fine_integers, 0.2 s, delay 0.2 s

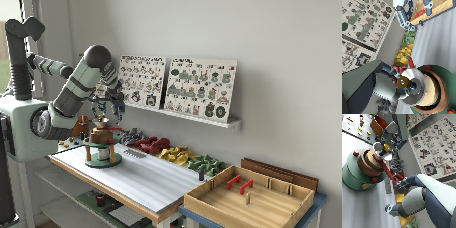R 432 -98 283, 0 0 -100, 74 67 0, 39, tips 13 13 105, 20 65 106, 5 65 105, -8 34 55. L 448 78 271, 0 0 -100, -82 57 0, 14, tips 14 -21 104, 13 -58 106, 6 -37 58, -8 -35 52. Base. Camera -375 -1211 657, 70 66 -25, 68 -73 -1
43234,-9823,28328,12712,28705,61,3943,1256,1320,10454,2022,6500,10553,502,6545,10502,-833,3365,5549,44819,7758,27067,-14594,27803,64,1386,1408,-2081,10396,1277,-5766,10564,565,-3688,5815,-832,-3481,5239,0,0,0

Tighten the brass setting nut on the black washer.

43204,-9820,28339,12710,28699,51,3923,1265,1294,10454,2018,6452,10553,499,6489,10497,-831,3376,5495,44794,7766,27030,-14596,27804,57,0,798,-3209,10212,1722,-4549,10300,561,-3696,5755,-831,-3479,5249,2,-5,1
